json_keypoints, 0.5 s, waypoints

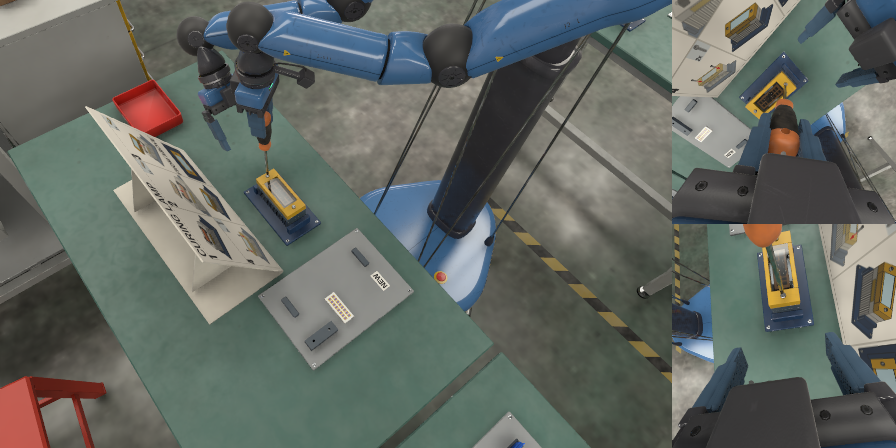R 512 -294 952, 0 57 -82, 100 0 -1, 92. L 518 -200 1079, 1 1 -100, -83 -56 -1, 31. Base. Camera 844 347 1824, -35 -34 -88, -76 65 5
{"right": {"points": [512.9, -363.0, 1050.5, 456.7, -294.0, 952.6, 568.3, -294.2, 952.0]}, "left": {"points": [516.9, -200.6, 1199.2, 497.4, -214.3, 1078.8, 539.4, -185.6, 1079.5]}, "base": [0.0, 0.0, 0.000]}

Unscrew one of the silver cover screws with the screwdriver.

{"right": {"points": [512.6, -363.1, 1050.6, 456.4, -294.0, 952.7, 568.0, -294.3, 952.1]}, "left": {"points": [519.0, -200.1, 1199.3, 510.2, -198.1, 1079.2, 530.3, -202.2, 1079.4]}, "base": [0.1, -0.1, 0.000]}
